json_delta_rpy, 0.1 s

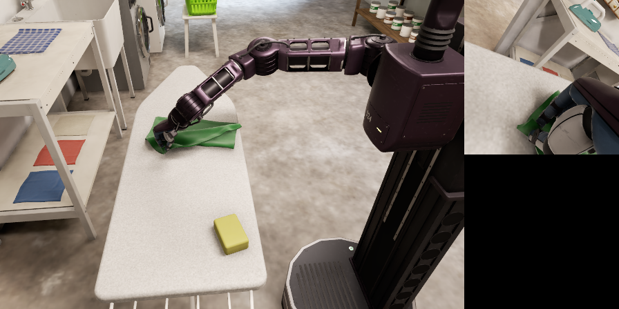R 677 -174 905, 2 -2 -100, 82 -57 3, 0, tips 13 35 102, 14 48 103, 6 38 53, -9 36 47, -18 35 42. Camera 544 668 1564, -7 -77 -64, -100 9 0

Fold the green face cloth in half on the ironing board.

{"arm": {"position": {"x": 1.5, "y": -7.0, "z": 6.0}}}
